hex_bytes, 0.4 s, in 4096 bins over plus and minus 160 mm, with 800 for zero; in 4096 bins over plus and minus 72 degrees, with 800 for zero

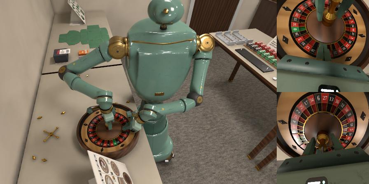R -149 824 607, 0 100 0, -40 0 91, 51. L -57 860 604, -66 75 2, 3 1 100, 0. Base. Camera 1754, 2 68 73, 100 -3 0

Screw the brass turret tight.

8058007F97FF7FF7B5862800800800800800800FFF800800800
